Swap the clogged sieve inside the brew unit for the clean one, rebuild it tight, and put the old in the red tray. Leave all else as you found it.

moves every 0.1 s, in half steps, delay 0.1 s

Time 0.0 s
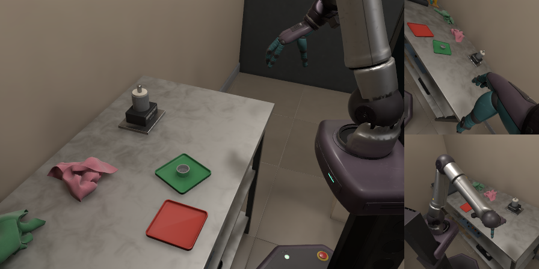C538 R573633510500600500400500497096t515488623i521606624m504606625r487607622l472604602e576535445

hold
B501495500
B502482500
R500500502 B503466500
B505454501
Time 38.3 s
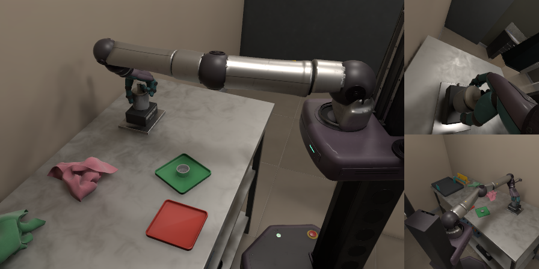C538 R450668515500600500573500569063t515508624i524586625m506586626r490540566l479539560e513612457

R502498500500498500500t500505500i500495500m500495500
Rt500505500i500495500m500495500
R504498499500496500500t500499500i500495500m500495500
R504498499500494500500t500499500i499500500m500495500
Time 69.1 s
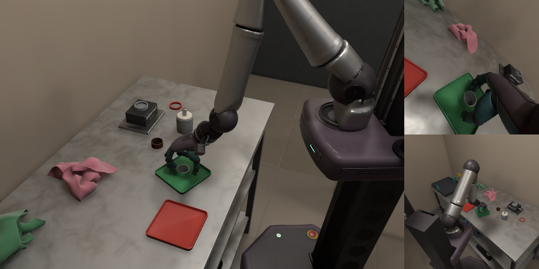C538 R490689444501600500407501536056t515511624i523582625m507582626r490540566l478539560e537554458

hold
Rt500505500i500495500m500495500
Rt500504500i500495500m500494500
Rt500504500i500495500m500494500
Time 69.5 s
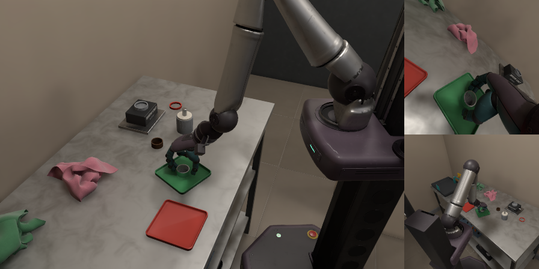C538 R490689444501600500407501536044t515517624i523576625m507576626r490540566l478539560e537554458

Rt500504500i500495500m500494500
Rt500504500i500495500m500494500
Rt500504500i500495500m500494500
Rt500499500i500495500m500499499
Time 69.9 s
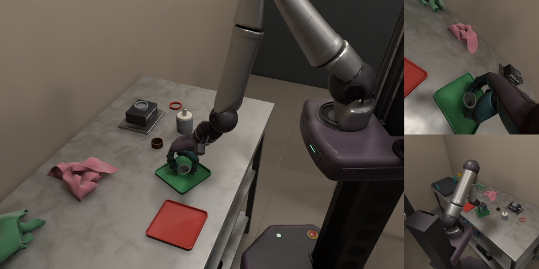C538 R490689444501600500407501536036t515519624i523570625m507570626r490540566l478539560e537554458

Rt500503500i500499500m500498499
Rt500507499m500497499r500500497l501501498
R502498500
Rt501508499i500498499m500496499r500500497l501500497
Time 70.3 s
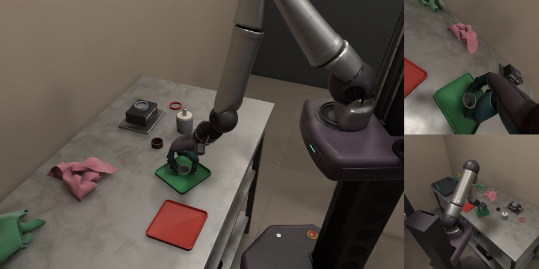C538 R490689444501600500407501536035t515520624i524571626m507570626r490540564l479540558e537554458

R502496500i500497499r500500497l500500498
R502492502l500500498
R502486502r500501497l500500498
R499480504
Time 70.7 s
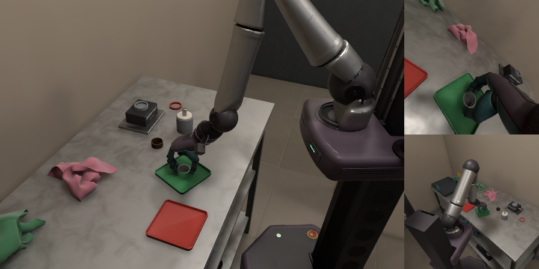C538 R490688444501600500407501536035t516520624i524570625m507569626r490540561l479540555e538553457

R488462523500502502500l500501498
R477446547
R459442581
R447450602500502500500
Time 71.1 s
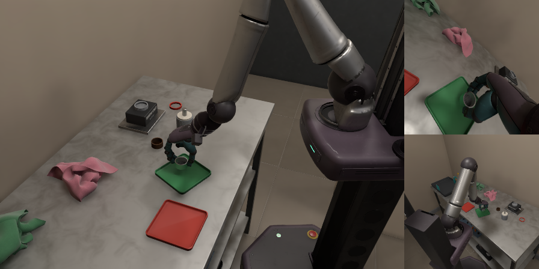C538 R486680450500600500407500537035t516520624i524570625m507569626r490541559l478540554e544547458

R439462616
R436466621500504500500
R437468623
R436466621
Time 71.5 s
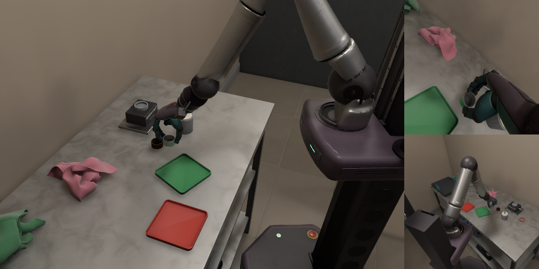C538 R474674473501600500408500539035t516520624i524570625m507569626r490541559l478541554e546546460

R436468621500502502500
R436466619500502502500
R436466621500504502500
R436466619
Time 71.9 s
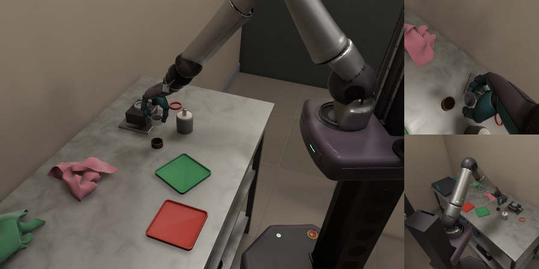C538 R462668494500600500408500540035t516520624i524570625m507569626r490541559l478541554e541550456

R436468621e448552494
R439474616500502500500
R451494595
R466516566500502502500
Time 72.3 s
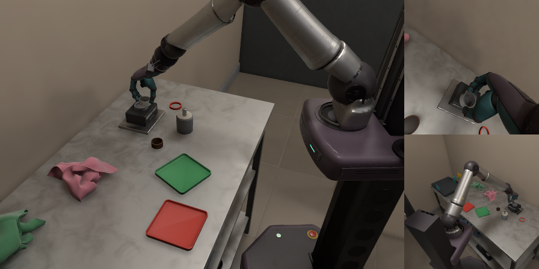C538 R451665512501600499409501541035t516520624i524570625m507569626r490541559l478541554e532560456

R485526536
R494522513500502502500
hold
R502504500
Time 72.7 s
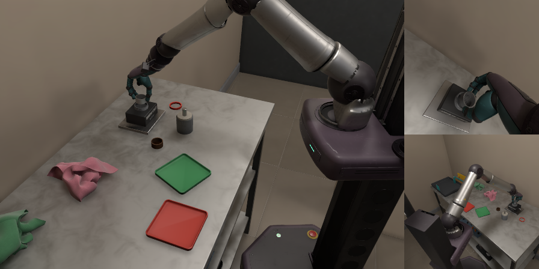C538 R450669515500600500409500542035t516520624i524570625m507569626r490541559l478541554e529564460

hold
R502500500
hold
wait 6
R500502500504500497500
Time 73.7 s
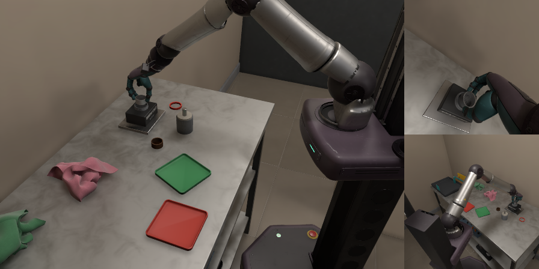C538 R450669515500600500409500542035t516520624i524570625m507569626r490541559l478541554e529564460

R496504501507500495500
R496508499t499507499r500501499
R498508500
R502510500502500500500
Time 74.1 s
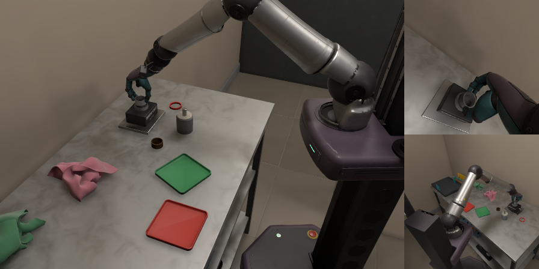C538 R449670515502600503409501542035t515520624i524570625m507569626r490542559l478541553e527566457

R502510502
R502510500
R502510500
R502510500
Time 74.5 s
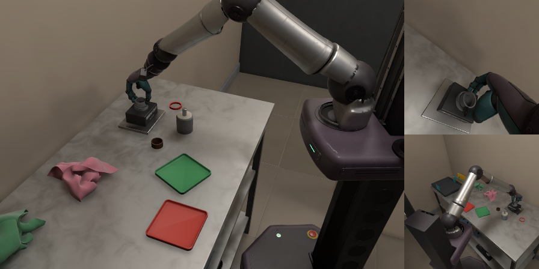C538 R449673515502600503409501542035t515520624i524570625m507569626r490542559l478541553e527567458

R502510500
hold
hold
hold
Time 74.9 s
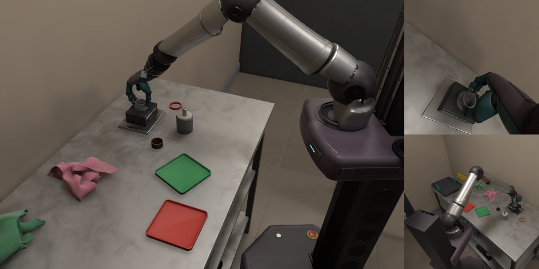C538 R449674515502600503409501542034t515520624i524570625m507569625r490542559l478541553e526568459

hold
Rt501505500m500497500
Rt500502500i500499500m500499500
Rt500499500i500501500m500501500
Rt500497500i500504500m500504500
R502496500t500495500i500506500m500506500
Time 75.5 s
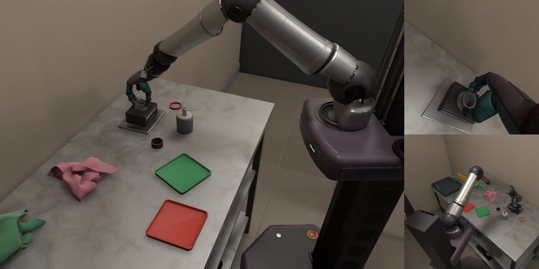C538 R449674515502600503409501542037t515518625i524571625m507569625r490542559l478541553e526568459

R502490500t500489499i500512500m500516500r500500502l500499502
R502482500t500493499m500517499r500500503l500499504
R505474503t500496500m500509500r500501504
R526472519m500501500r500500502l501499504
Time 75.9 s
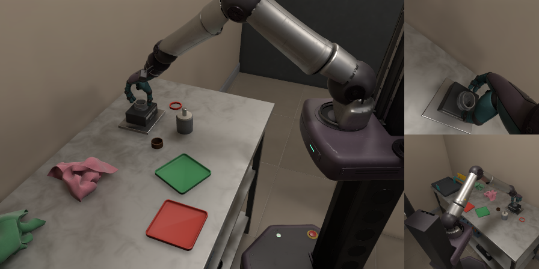C538 R449672515502600503409501542059t515510624i524582625m507586625r490542561l478540556e527566458

R550472539m500497500r500500502l501500502
R577484560498502502500m500498500
R592496574r500500502l500500501e552464579
R599510580496502503500r500499501
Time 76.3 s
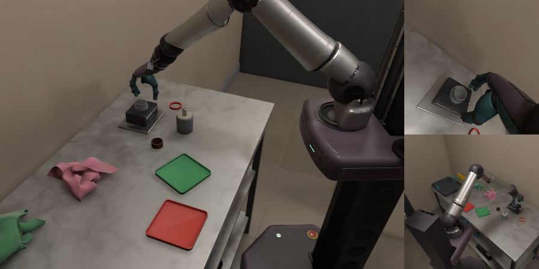C538 R458668522501600503409500542059t515510625i524583625m507584625r490542563l479539559e534560467

R599522578r500499501
R592542572r500499501
R579560560498500502500
R555568540498502502500r500499501
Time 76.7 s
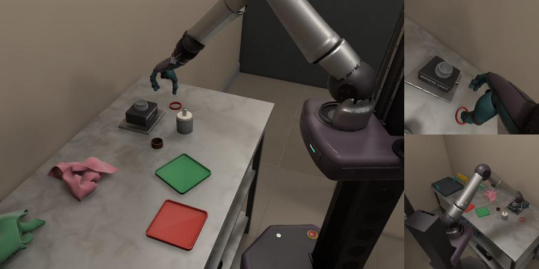C538 R474673536501600502410500543059t515510625i524583625m507584625r490541565l479539559e544559485

R531564522
R514548507498502500500
R504530501
hold
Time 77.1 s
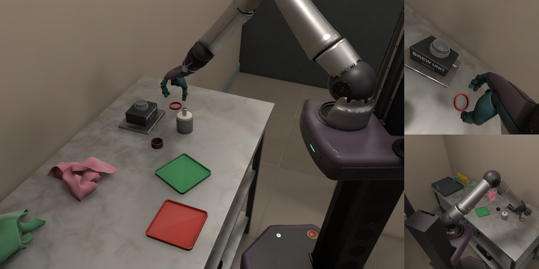C538 R479684540500600500410500544059t515510625i524583625m507584625r490540566l479539560e548564496

hold
R502500498
hold
hold
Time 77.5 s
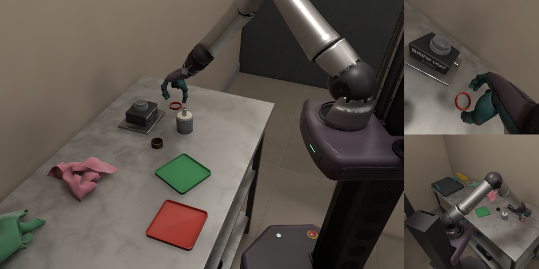C538 R479685540500600500410500544059t515510625i524583625m507584625r490540566l479539560e549565497

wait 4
R502498498
hold
hold
R503506495500498500500
R503514493
R503526495
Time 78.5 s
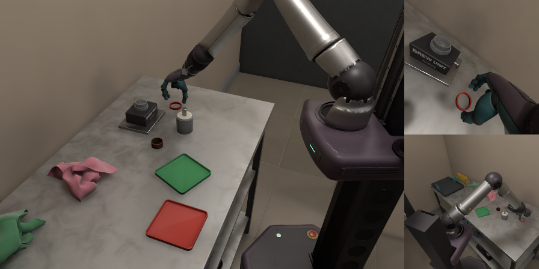C538 R479686539500600500410500543059t515510625i524583625m507584625r490540566l479539560e549565498

R502530498
R502526500
R502516500
R502508498
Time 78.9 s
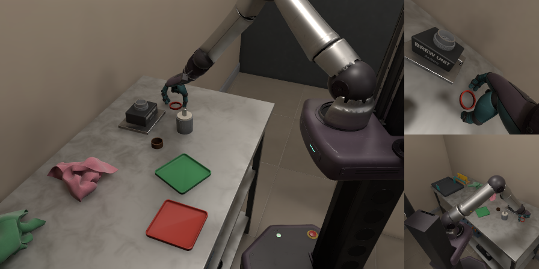C538 R479691539500600500410500543059t515510625i524583625m507584625r490540566l479539560e552569504

hold
hold
hold
Rt500504499i500495500m500495500
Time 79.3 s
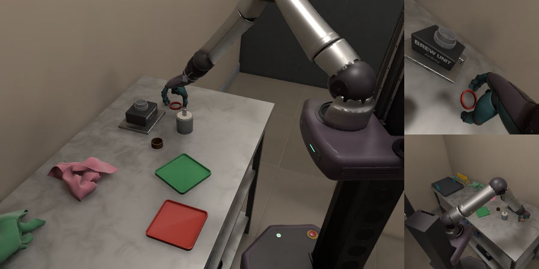C538 R479691539500600500410500543059t515510625i524583625m507584625r490540566l479539560e552570505

Rt500504500
Rt500505500i500495500
Rt500505500i500495500m500495500
Ri500495500m500495500
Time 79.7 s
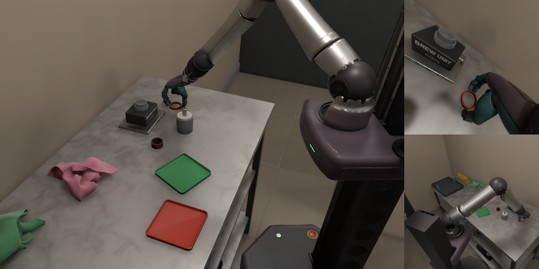C538 R479691539500600500410500543047t515515624i524576625m507577625r490540566l479539560e552570505

Rt500504500i500495500m500495500
R502498500t500499500i500495500m499500500
R502496500t500503500i499500500m500499500
R502494500t501507499i499499499m500498499r500500498l500501498
R502490498r500500497l501500497
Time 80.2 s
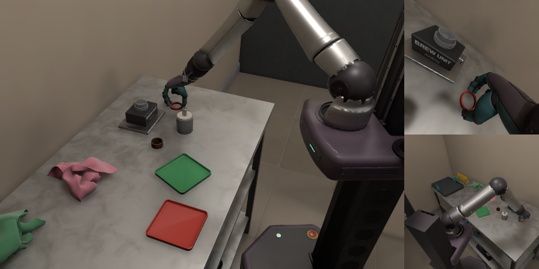C538 R479691539500600500410500543044t515516624i524575625m506576625r490540565l478539559e552569504

R502480498i500497500m500497500l501500497e488484478
R494454491t500505500r500500497l501500498e466464440
R484424483r500500497l500500498e450446400
R460404463500498502500m500496499e440444373
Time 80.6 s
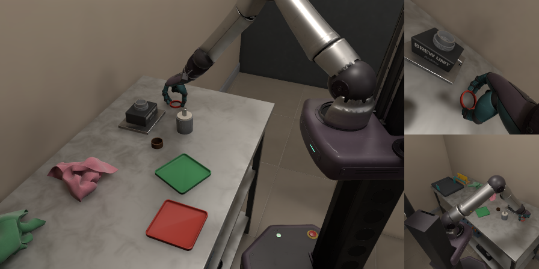C538 R478685538500600500410500543044t515516625i524574626m506575626r490540562l479539556e548564496

R441402446t500506499m500497499r500501498l500501498e439456365
R421416432500498500500e440476369
R410430424e441492375
R405442419e444506383
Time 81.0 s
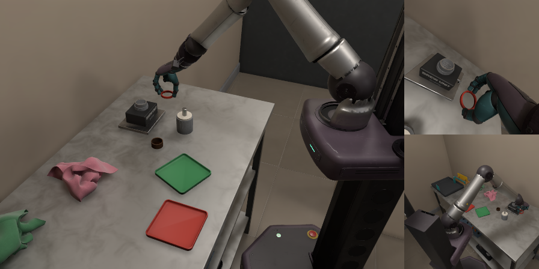C538 R468671530499600500409500542043t515516624i524574626m506575625r491541560l479540554e538558474

R405452419e450516394
R424478434e458524423
R446506452500498500500e467530456
R471520475
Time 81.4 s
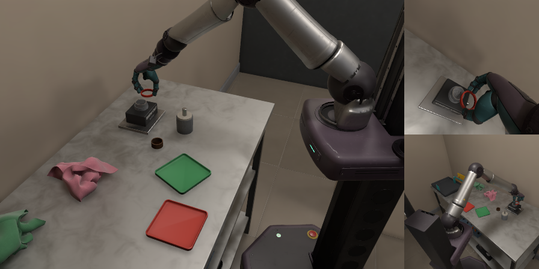C538 R451665516500600500409500542043t515516624i524574626m506575625r491541560l479540554e531562459

R488522490
hold
hold
hold
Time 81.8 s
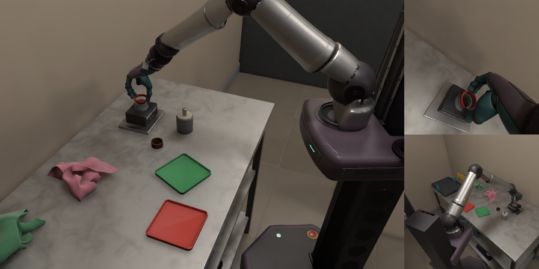C538 R450668515500600500409500541043t515516624i524574626m506575625r491541560l479540554e529564459

hold
hold
hold
R504500501
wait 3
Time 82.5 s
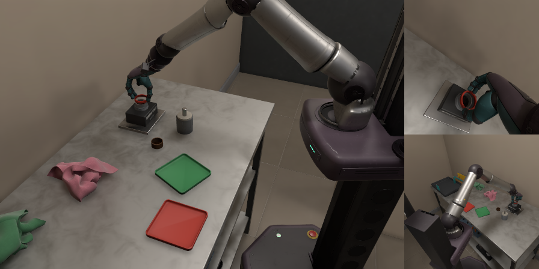C538 R450668515500600500409500541043t515516624i524574626m506575625r491541560l479540554e529564459

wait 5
R498502498502500500500
R496504499502500498500
R496508499
R498510500
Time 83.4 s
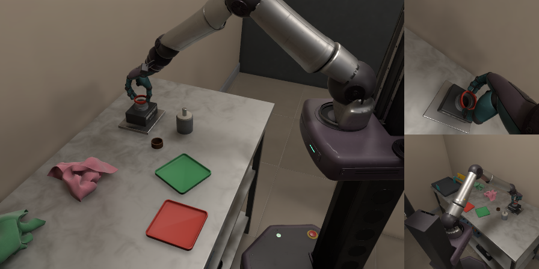C538 R449669515501600501409501541043t515516624i524574626m506575625r491541560l479540554e528565458

R500510500
R502510500
R502512500
R502512500
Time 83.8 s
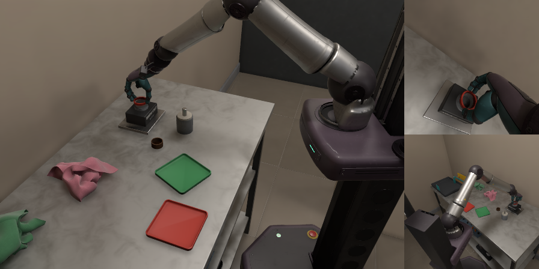C538 R449671515501600501409501541043t515516624i524574626m506575625r491541560l479540554e528566459

R502512500
R502510500
hold
hold
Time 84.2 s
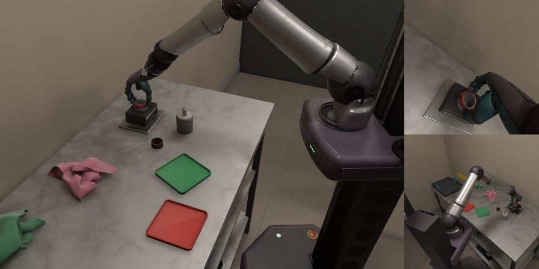C538 R449673515501600501409501541043t515516624i524574626m506575625r491541560l479540554e527567460

R502500500
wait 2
Rt500503500i500499500m500499500
Rt500501500i500500501m500499500
Rt500498500i500502500m500502500
R502496500t500496500i500504500m500504500
R502492500t500489500i500512499m500511500r500500502l500500501
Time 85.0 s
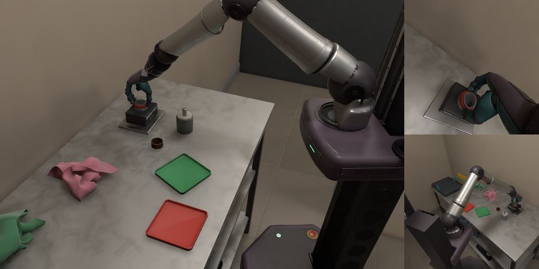C538 R449673515501600501409501541046t515515624i524575626m506576625r491541560l479540554e527567460

R502484500t500488500i500514500m500513500r500500503l500500502
R502476500t500492500r499500503
R507468496500498500500i500504500r499500503l500500502
R529462490500488500500m500501500
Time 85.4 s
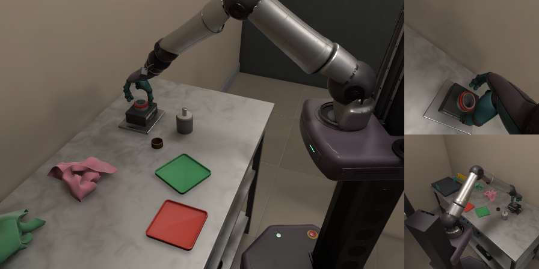C538 R449670514501600501409501541071t515504624i524590626m507590625r490541563l479540556e528565459

R556460483500476500500r500500502l500500502
R587468475498468500500r500500502
R605478465498464500500e592424563
R616486459498462500500l500499501e598432562
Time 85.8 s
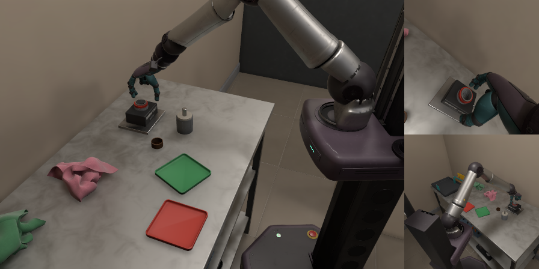C538 R459665512501600501404501528071t515503624i524589626m507590625r490541565l478540558e540553467

R618488458500462500500e596440554
R618492458498464500500e593452547
R611496462498466500500l501500501e583462537
R588510468498468500500l501500501e558480533
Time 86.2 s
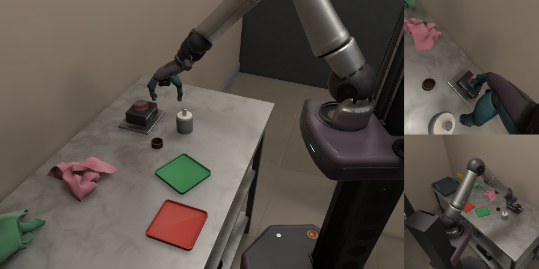C538 R481663504500600501400500505071t515503624i524589626m507590625r490541566l478539559e557544476

R561520478498470500500e531496533
R532524488498480500500e509506527
R515520495r500499500
hold
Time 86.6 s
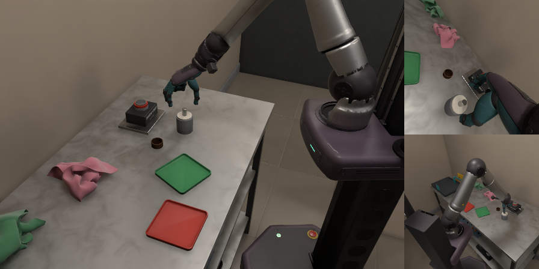C538 R489667502500600500400500491071t515503624i524589626m507590625r490541566l479539560e560544481

hold
R504502499
hold
R502500500
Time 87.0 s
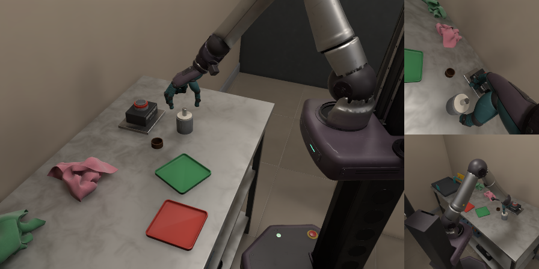C538 R489667502500600500400500491071t515503624i524589626m507590625r490540566l479539560e560544481

hold
hold
hold
R506508499500498500500t500503500m500498500
R508520498t500506500i500498500m500497500r500501498l500500498
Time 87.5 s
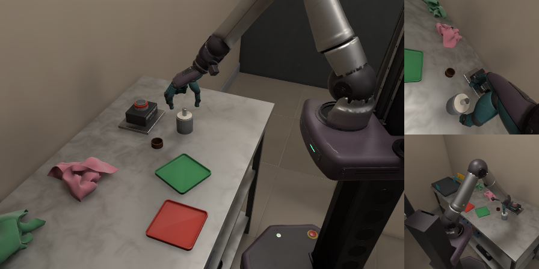C538 R489668502500600500400500490069t515505624i524589626m506589625r490540566l479539560e560544481

R508548498t500503500i499500500m500499500r500501500l500499500
R504568501t500499500i500499500r500500501
R504574499l500500501
R502562502
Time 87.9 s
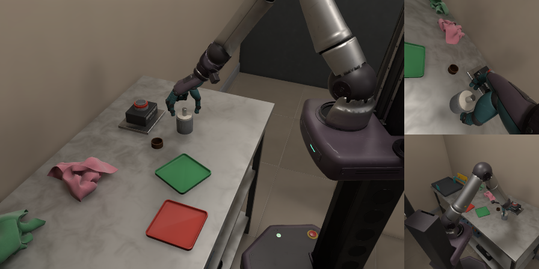C538 R490679502500600500400500490068t515506624i524588626m506588625r490540566l478539560e558551490

R502540500
R502524500
hold
R502504500
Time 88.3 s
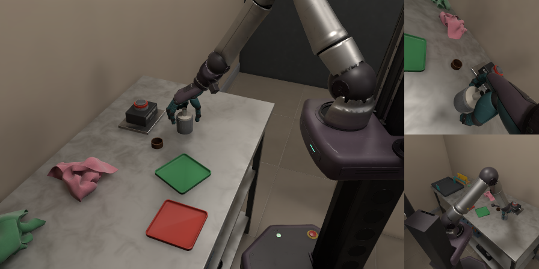C538 R490684502500600500400500490068t515505624i524588626m506588625r490540566l478539560e557555495

hold
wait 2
Rt500505500i500496500m500495500
hold
Rt500505500i500496500m500495500
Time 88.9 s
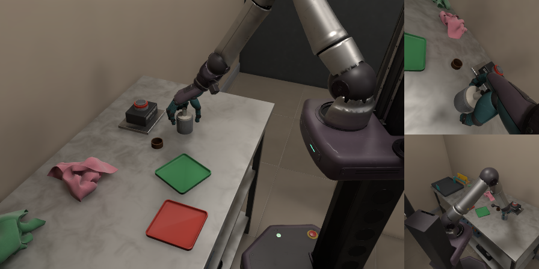C538 R490684502500600500400500490062t515508624i524585626m506585626r490540566l478539560e557555495

Rt500504500i500496500m500495500
Rt500504500i500496500m500498500
Rt500504500i500495500m500500499
Rt500499500i500499500m500501500
Rt500504500i500498500m500496500r500500499
Rt501510499i499496499m500493499r500500497l501500497
Rt501515498i499493499m500492498
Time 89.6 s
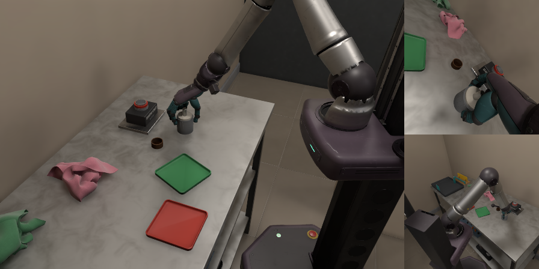C538 R490684502500600500400500490055t515512624i524582626m506582626r490540566l478539560e557555495

Rr500500497
Rt501515498i499492499m500492498r500500497l501501497
Rm500492499
Rr500500497
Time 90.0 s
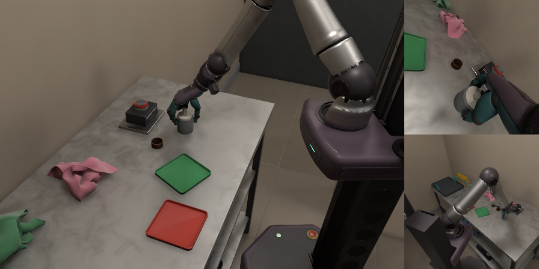C538 R490684502500600500400500490053t515513624i523581625m506581625r490540561l479540555e557555495

R502496498r500500497l500500498
R502492498
R502488498r500501497l500500498
R502484500
R496468501500496500500
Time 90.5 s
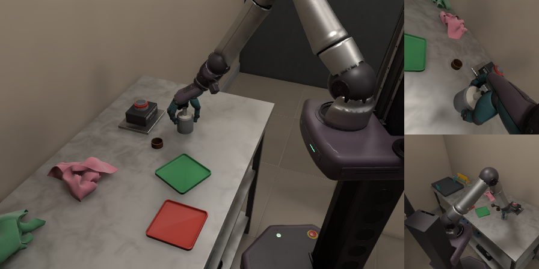C538 R490683502500600500400500490053t515513624i523581625m506581625r490540558l479540553e558554494

R489442504502490500500t500515499r500501499l500501499
R473418509502484500500
R452410516500480500500
R429416522500478500500t500515498i500493500r499501499l500501499
